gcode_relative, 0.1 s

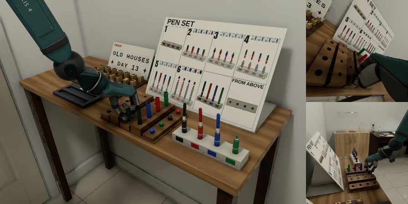R 552 -53 843, 10 -2 -99, 99 -14 11, 0, tips 15 36 125, 16 57 126, 6 43 74. Camera 322 -692 1257, 39 78 -48, 88 -48 -7

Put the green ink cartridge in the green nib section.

M100 (thumb) 0.9 4.5 -0.7
M100 (index) 1.0 -4.5 -1.5
M100 (middle) 0.0 0.1 -1.0
